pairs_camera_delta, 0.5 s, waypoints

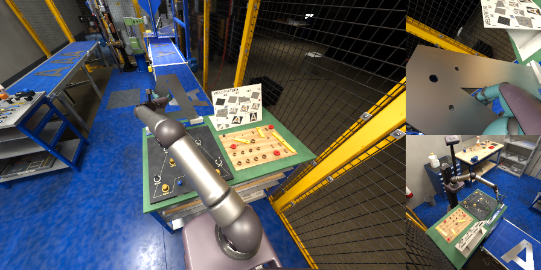R -270 -272 874, -30 -70 64, 90 3 44, 88, tips 15 -5 125, 24 98 126, 6 99 126, -10 40 66, -22 39 60. Base. Camera 758, 0 -69 -72

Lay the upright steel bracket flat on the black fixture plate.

position x=+5 y=-12 z=-10 rotation rx=+0.1 ry=-0.1 rz=+0.0 grip=-30 thumb thumb_x=+1 thumb_y=+22 thumb_z=+1 index index_x=-1 index_y=-11 index_z=+1 middle middle_x=+0 middle_y=-13 middle_z=+0 ring ring_x=+0 ring_y=+0 ring_z=-3 little little_x=+1 little_y=+0 little_z=-3 | base forward=+0 left=+0 turn_left=+0.0
